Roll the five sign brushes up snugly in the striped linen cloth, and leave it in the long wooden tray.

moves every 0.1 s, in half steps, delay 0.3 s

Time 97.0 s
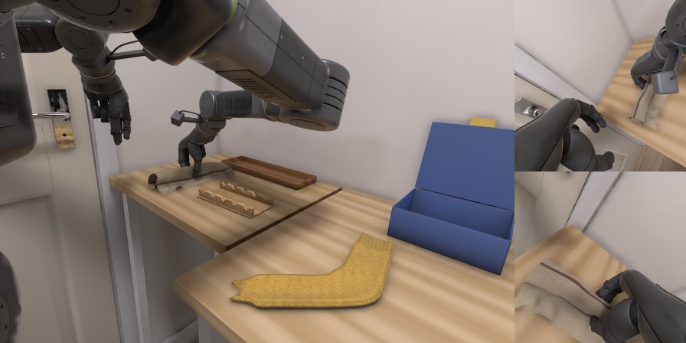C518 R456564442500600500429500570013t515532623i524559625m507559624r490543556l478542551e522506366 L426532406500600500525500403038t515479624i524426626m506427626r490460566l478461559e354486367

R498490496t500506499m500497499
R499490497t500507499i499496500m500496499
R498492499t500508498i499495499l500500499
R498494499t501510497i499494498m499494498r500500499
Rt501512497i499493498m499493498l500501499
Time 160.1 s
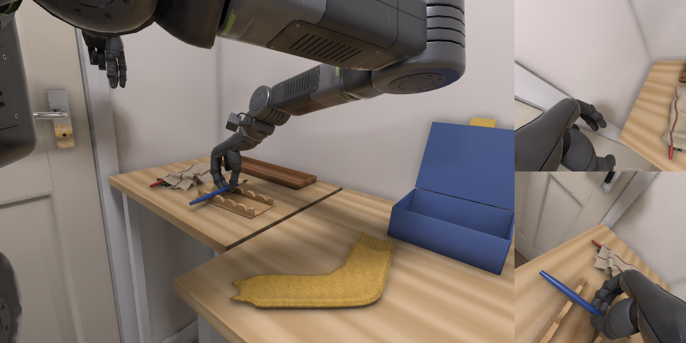C518 R483562413499600499418500557007t514535625i524558624m506557625r490542557l478541552e545489341 L417504427500600500526500403040t515482624i524429625m506425625r490459566l479461559e353463366

Rt500498499i500503500m500503499 Li500502500
Rt500498500i500503501m500503500 Lt501493499i499504499m500504499r500500497l500499498
Rt500496500i500502500m500504500 Lt500499500i500501500m500501500r499500500l500499500
Rm500504500r500499501l500500501 Li500499500l500500501
Rt501498500i500501500r500500503 Lm500498501r500500501
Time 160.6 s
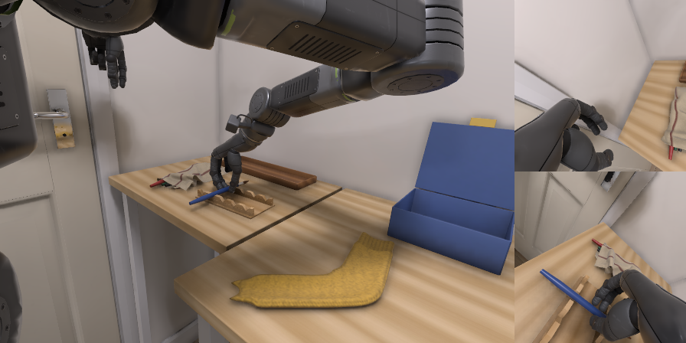C518 R483563414499600499418500557013t514533625i524561625m506559625r490542557l478541552e545489341 L417504427500600500526500403029t515476624i524432625m506431625r490459566l479461559e353463366

Rr500499504l501498505 Lt500501500
Li500499500
Rl500500503
Rr500500502l500500503
Ri500501500l500500502
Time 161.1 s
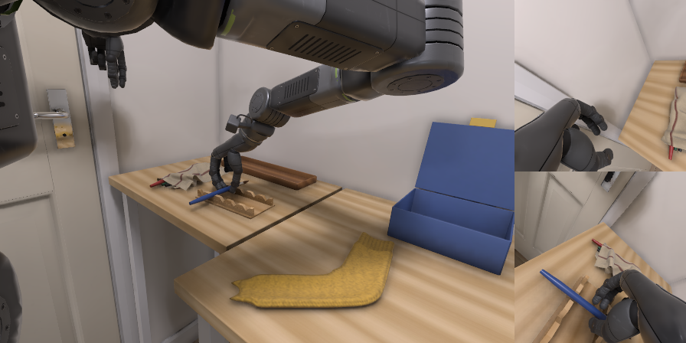C518 R483563414499600499418500557019t515529625i524563625m506564625r490541561l479540555e545489341 L417504427500600500526500403028t515475624i524432625m506432626r490460566l479461560e353463366

Rr500500502
R498496496r500500502l500500501
R498488496 L500504496500502500500
R498478499m500501500r500500502 L507510493500506500500
R499466509500508500500r500499501 L515524488500510500500
R496460521498518499500t500497499i500503500m500503500e500490504 L523536486500514500500
R495462542497536498500r500499501e492494521 L531552481500520500500
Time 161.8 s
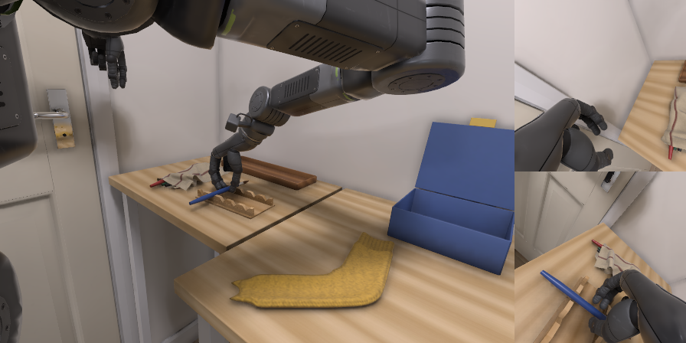C518 R483561413499600499418500557020t515529625i524564625m506564625r490541565l478539559e545489341 L418504427499600500525500403028t515475624i524432625m506432626r490460566l479461560e353463366

R492470561495550497500t500498500e484508533 L537562479500524500500
R493480576496562495500t500497500i500503500m500503500 L541568476500526500500
R491484582496568495500t500496500i500503500m500504500 L543568477501526498500
R492486585496570495500t500495500i500504500m500505500 L544568478501528498500
R492488585496572495500t501497500m500503500 L546570479501528498500
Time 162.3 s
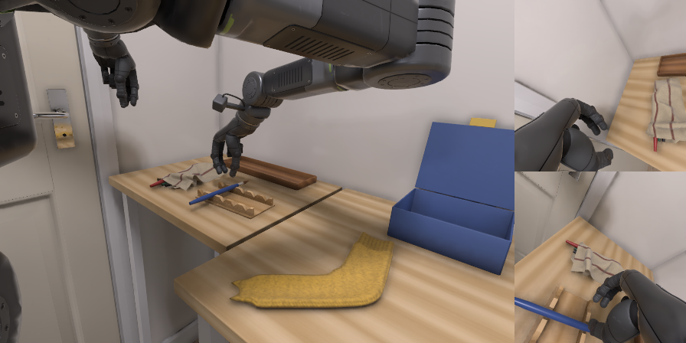C518 R483554423500600496435503576025t515527624i524567625m506567625r490540566l478539559e544488344 L425516423499600500510500401028t515475624i524432625m506432626r490460566l479461560e354469367

R490494579498570492500t501497500i500503500m500503500 L550568489499530497500e525538502
R489500571501570487500 L558568501497534493500e533546500
R485508561503570483500 L568570517496538491500e541566495
R480512554507570481500 L576572529497540486500e557578491
R481518545508566479500 L577568535497540486500
